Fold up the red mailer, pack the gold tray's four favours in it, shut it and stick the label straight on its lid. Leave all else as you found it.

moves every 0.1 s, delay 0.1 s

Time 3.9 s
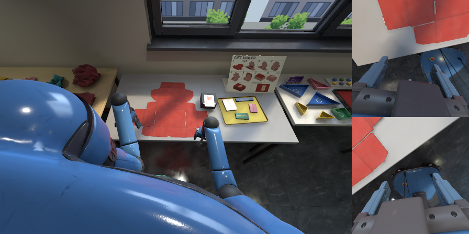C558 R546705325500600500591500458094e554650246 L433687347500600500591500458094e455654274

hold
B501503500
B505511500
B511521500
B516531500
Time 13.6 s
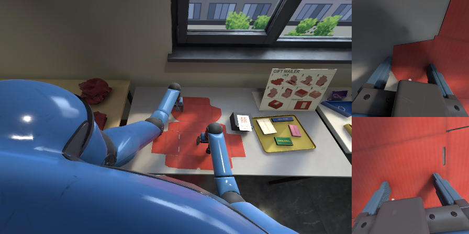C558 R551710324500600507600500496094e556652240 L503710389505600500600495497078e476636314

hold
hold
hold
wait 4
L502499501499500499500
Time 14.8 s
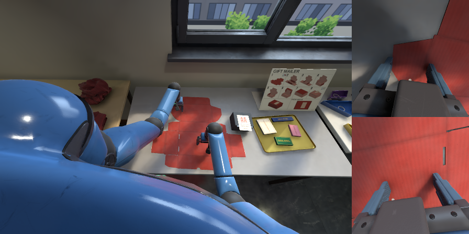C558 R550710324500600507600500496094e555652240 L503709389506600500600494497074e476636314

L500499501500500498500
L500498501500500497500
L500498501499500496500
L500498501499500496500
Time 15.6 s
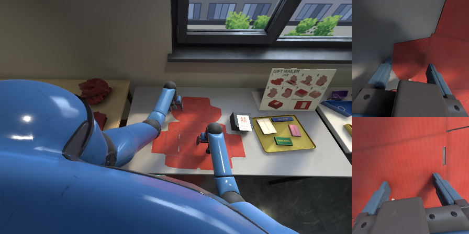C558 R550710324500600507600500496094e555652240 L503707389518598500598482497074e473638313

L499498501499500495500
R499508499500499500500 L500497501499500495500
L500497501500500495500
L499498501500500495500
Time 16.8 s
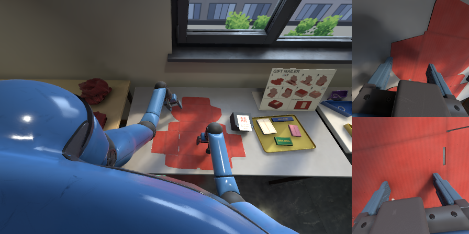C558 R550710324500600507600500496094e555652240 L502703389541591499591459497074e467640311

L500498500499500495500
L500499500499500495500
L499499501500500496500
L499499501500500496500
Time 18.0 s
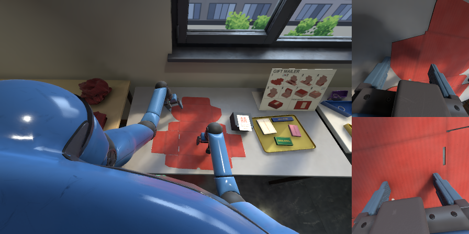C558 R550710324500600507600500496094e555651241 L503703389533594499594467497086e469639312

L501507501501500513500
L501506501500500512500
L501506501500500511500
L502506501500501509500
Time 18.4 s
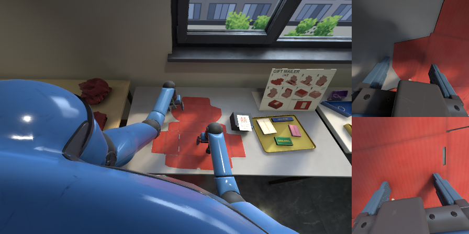C558 R551710324500600507600500496094e556651241 L503706389515599500599485496086e474637313

L501506501500501508500
L501505501500500506500
L501504501500500503500
L501504501500500502500
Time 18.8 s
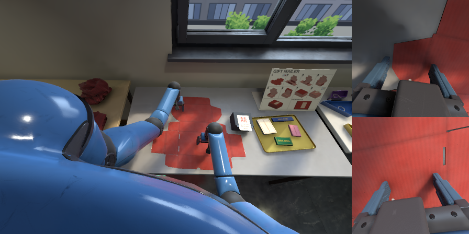C558 R551710324500600507600500496094e555651241 L503708389506600500600494496086e476636314

L501505501
L501505501
L501506501
hold
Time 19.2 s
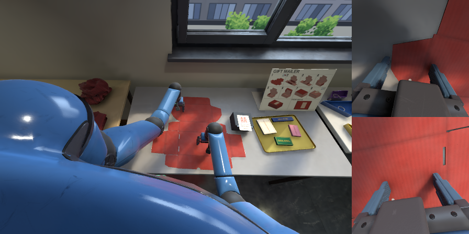C558 R551710324500600507600500496094e556651241 L504710389505600500600495496086e477635315

L501502502
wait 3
L500501501500500500497
L500501501500500500496
L500501501500500500509
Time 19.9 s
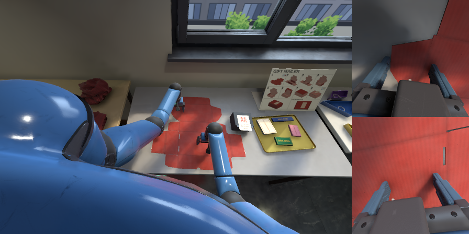C558 R551710324500600507600500496094e556651241 L504710389505600500600495496086e477635315

hold
hold
L501501501499500500497
hold
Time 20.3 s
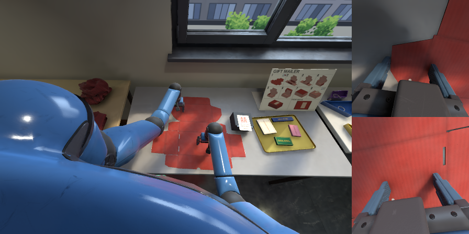C558 R551710324500600507600500496094e556651241 L504710389505600500600495496086e477635315

L501501501500500500497
hold
L500501501
L501501501500500500497
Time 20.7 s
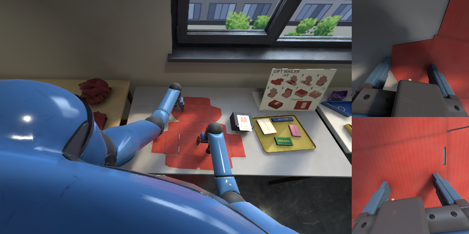C558 R551710324500600507600500496094e556651241 L504710389505600500600495496083e477635315

hold
hold
L500501501500500500509
L501501501499500499497
hold
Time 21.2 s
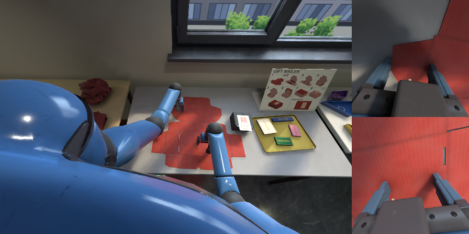C558 R551710324500600507600500496094e556651241 L504710389505600500600495496079e477635315

L501501501500500500500
hold
hold
hold
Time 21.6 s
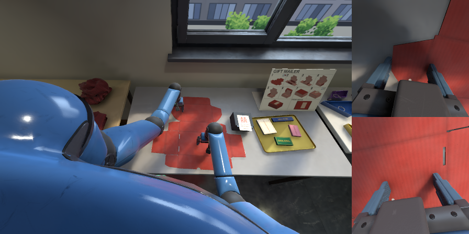C558 R551710324500600507600500496094e556651241 L504710389505600500600495496078e477635315

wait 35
L502500500
L502499500
L502498500
L502498500
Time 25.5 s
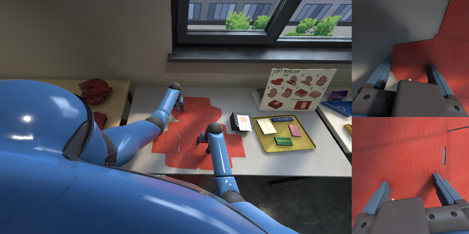C558 R551710324500600507600500496094e556651241 L504710389505600500600495496078e477635315

L502499500
L502499500
hold
L502500501500500500497
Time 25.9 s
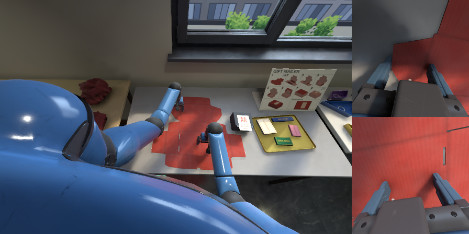C558 R551710324500600507600500496094e556651241 L504709389505600500600495496077e477636314

R500511499 L501500501500500500496
L500501501500500500509
L500501502499500500497
hold
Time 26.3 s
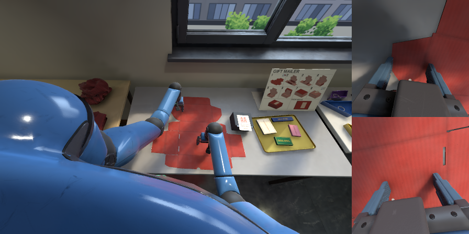C558 R551710324500600507600500496094e556651241 L504709389505600500600495496074e477636314

L500501502500500500500
L500502500
L500501501500500500497
L501501501
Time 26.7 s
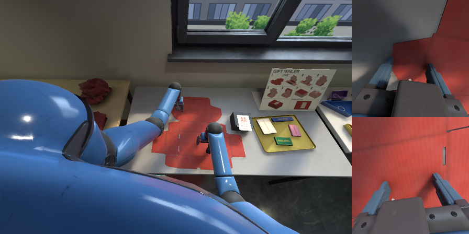C558 R551710324500600507600500496094e556651241 L504708389505600500600495496069e477636315

L501501501500500500497
hold
hold
R500510499 L500494500500500500506
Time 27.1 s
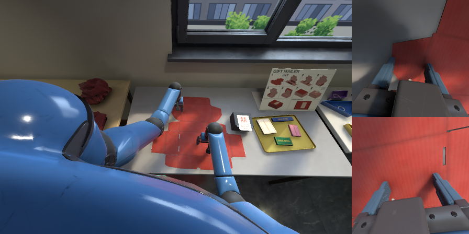C558 R551710324500600507600500496094e556651241 L504708389505600500600495496066e477636314

R500509499 L500487499500500500511
R500508499 L501486497
R500507499 L502488494499500501515
R500505499 L503489490
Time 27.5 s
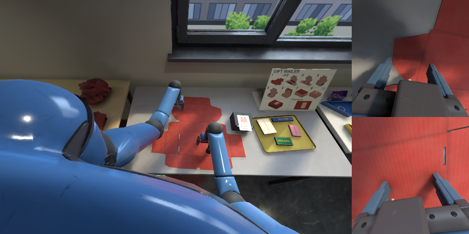C558 R551710324500600507600500496094e556651241 L504703387505600500600495496083e476638312

R500504499 L505489488500499501506
L508491485500499502500
L510493483500500502505
L510496481500500502500
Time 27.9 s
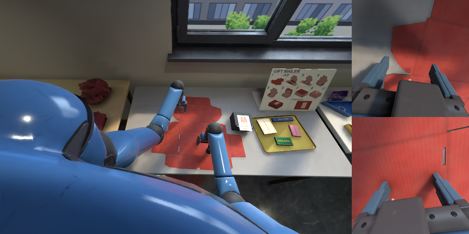C558 R551710324500600507600500496094e555652240 L507698380503600500600497496094e477641305

L509498482500499502500
L505500489499500502500
hold
hold
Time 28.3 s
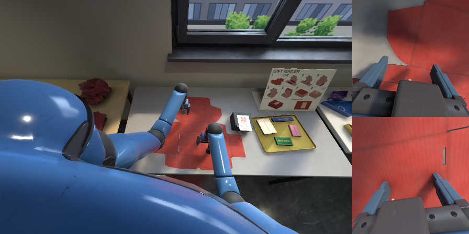C558 R550710324500600507600500496094e555652240 L510697375500600500600500497094e477643302

hold
B499499500
B492496501
B480490503
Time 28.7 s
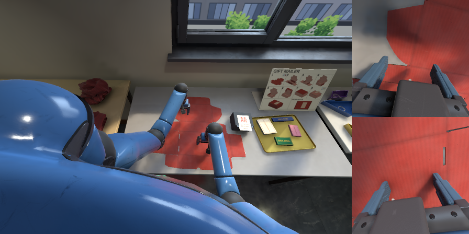C558 R550710323500600507600500496094e555651239 L510698374500600499600500497094e477643301

B468483505
B459478506
B454476506
B454476506
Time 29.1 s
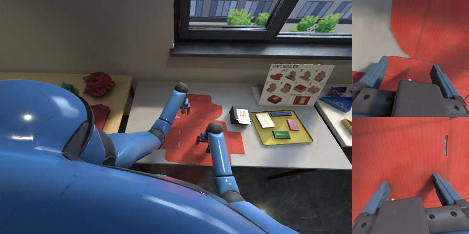C558 R551710324500600507600500497094e556651243 L510698374500600499600500497094e478643305

B460479506
B471485504
B484492502
hold
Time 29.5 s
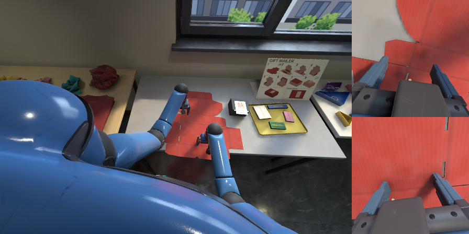C558 R550710325500600508600500497094e555652241 L510697376500600500600500497094e477643304

hold
hold
hold
hold
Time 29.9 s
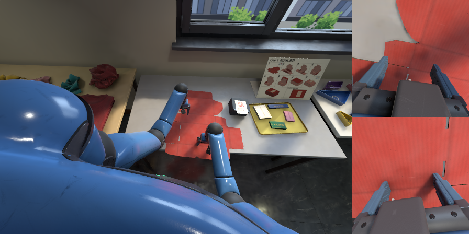C558 R551710323500600506600500497094e556652239 L510698375500600500600500497094e478643302

hold
hold
hold
R500492497500500500500 L506500499
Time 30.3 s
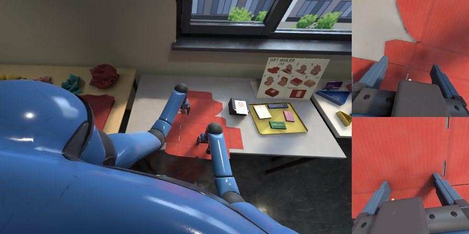C558 R550710323500600506600500497094e555652240 L510697375500600500600500497094e477643302

R500485494500500500487 L513500498500501500500
R499485492501500500500 L516500497500502500500
R499490488502500500473 L516501496501502500500
R500493487504501500500 L515502496
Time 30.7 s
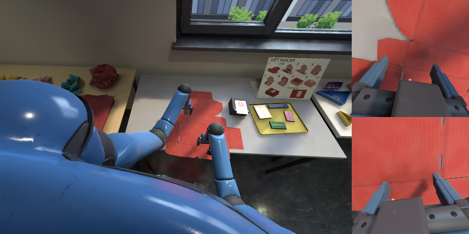C558 R550705320500600507600500497094e555652237 L515698373500600500600500495094e479642302

R501494486506501500466 L515502497500501500500
R502495486508501499500 L515503498500502500500
R503496485510502499482 L515505498
R503497483512502499500 L514506498501501500500
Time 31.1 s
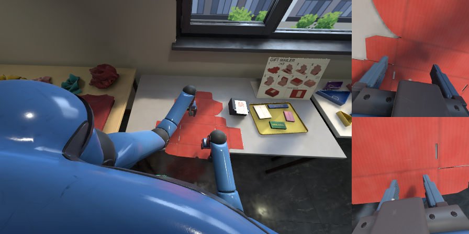C558 R551702313501598519600500495041e556655222 L522699372500600500600500492094e483641303

R502497482514502499486 L514505498501501499500
R502497481516502499500 L512505497500501499500
R502498481516502499486 L510506498500501500500
R501499482516502499500 L509507498500501500500
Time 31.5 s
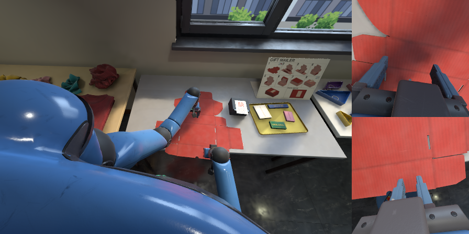C558 R552701305504591541600500492013e558654201 L528702372500600501600500491094e486640304

R501499484516502498487 L508507499501501500500
R500501484515501498500 L505507499
R499505484514500499500 L503507499
R498513483515500499500 L503507500
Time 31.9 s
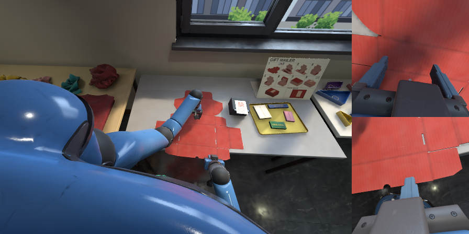C558 R552702297506579561599500490000e563649183 L530705371500600501600500490094e487639304

R498520483515500498500 L502507500
R499523487513500499500 L501508500
R499523492510500499500 L500509499
R499521499 L500510500
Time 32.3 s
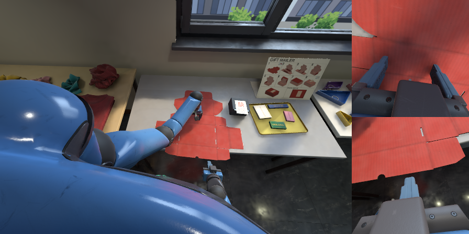C558 R552710292508567574599500489000e568645176 L531708371500600501599500490094e487639304

R500519506501499500500 L499509500
R502517514 L499506500
R502513519500500500500 L499506500
R502504519
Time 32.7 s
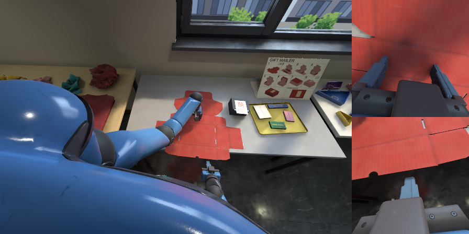C558 R552718297508564576600500490000e565648182 L531710372500600502599500490093e488638305

R501497516
R501496509
hold
hold
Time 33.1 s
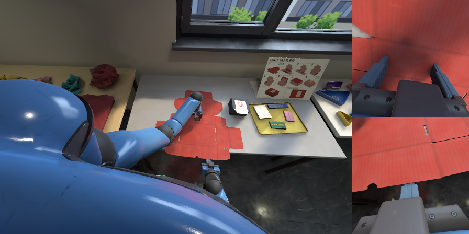C558 R552717301508565576600500490000e564649185 L531710372500600501599500490093e488638305

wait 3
R500500502
hold
hold
R500494502
R500488502
R500486502
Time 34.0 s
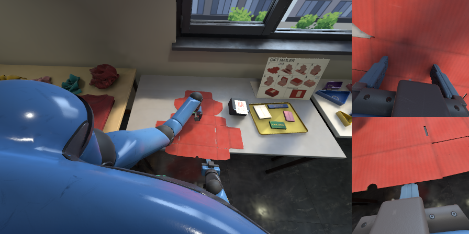C558 R552715302508565576600500490000e564649184 L531710372500600501599500490093e488638305

R500485502
R500484503 L499506500
R500483503
R500482504
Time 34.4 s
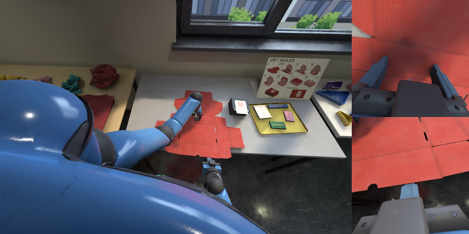C558 R552709302508565576600500490000e564649183 L531710372500600501599500490093e488638305

R500481505
R500480506
R500480507
R501481508
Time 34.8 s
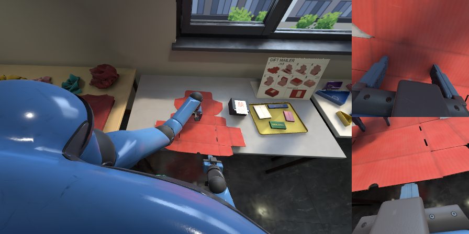C558 R552701303508565576600500490000e564648182 L531710372500600501599500490093e488638305

R502481509
R502481509 L499506500500501500500
R502481510
R502481510
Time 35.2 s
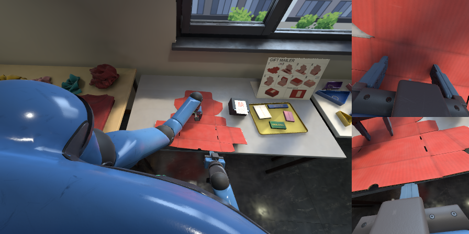C558 R553692306508565576600500490000e563649184 L531710372500600501599500490093e488638305

R501482511
R501483512
R502483512
R502484513
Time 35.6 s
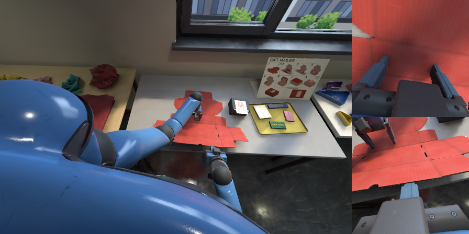C558 R553684311508565576600500490000e561650188 L531710372500600501599500490093e488638305

R501485513
R501485514
R502486513
R502487513
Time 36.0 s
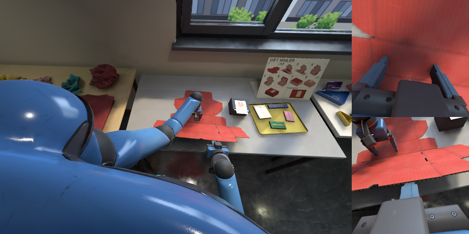C558 R554677316508565576600500490000e560652194 L531710372500600501599500490093e488638305

R501488513
R501490512
R501491511
hold
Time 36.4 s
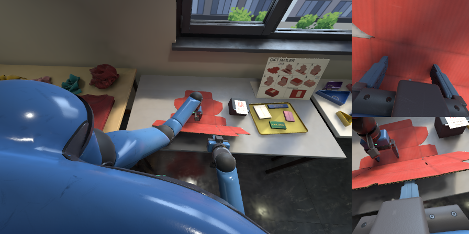C558 R554672321508565576600500490000e559654200 L531710372500600501599500490093e488638305

R500498503
hold
hold
R501507496
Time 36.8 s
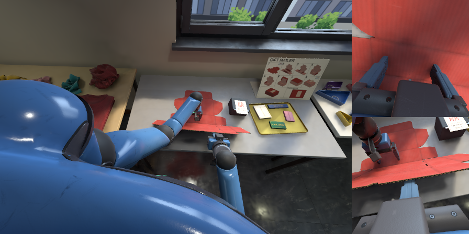C558 R554670322508565576600500490000e558654202 L531710372500600501599500490093e488638305

R501513491
R500515488
R498517487501500500500
R498519486
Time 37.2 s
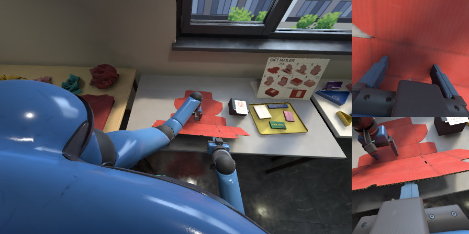C558 R554677317508564576600500490000e560652194 L531710372500600501599500490093e488638305

R498520486
R499522486 L499501499501500500500
R499523486 L498496499502500500500
R498523486 L498492499503501499500
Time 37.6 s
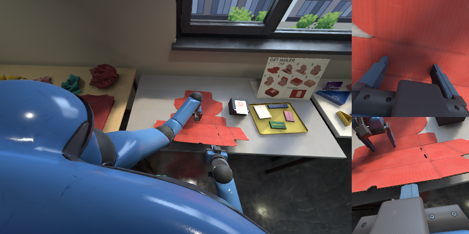C558 R554685311508564576599500490000e561651188 L531710371500600502600500490094e488638304

R498523486 L499488498503501499500
R498524486 L499487497502500500500
R499525488 L499487497502500500500
R499526490 L499488497502500500500
